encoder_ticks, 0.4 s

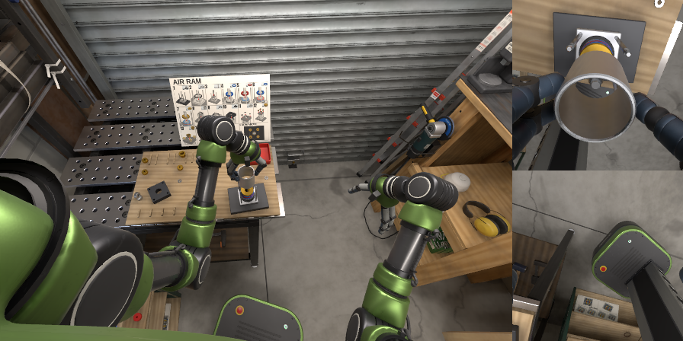R joints 8 5 120 31 -97 139, 500 -225 181, 0 0 -100, -71 -70 0, 126, tips 0 -75 146, 12 74 147, -12 74 147. L joints 3 9 119 37 -105 132, 502 175 201, 0 0 -100, 46 -89 0, 49, tips 0 32 145, 12 -33 147, -12 -33 146. Torso joints 816. Base. Camera 102 20 859, 53 16 -83, 29 -96 0
2142,2105,3418,2403,940,3629,126,0,-75,146,12,74,147,-12,74,147,2077,2148,3407,2471,852,3553,49,0,32,145,12,-33,147,-12,-33,146,816,0,0,2048

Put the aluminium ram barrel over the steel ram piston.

2142,2105,3418,2403,940,3629,126,0,-75,146,12,74,147,-12,74,147,2080,2104,3344,2462,936,3488,34,0,16,141,12,-19,144,-12,-19,143,816,0,0,2048
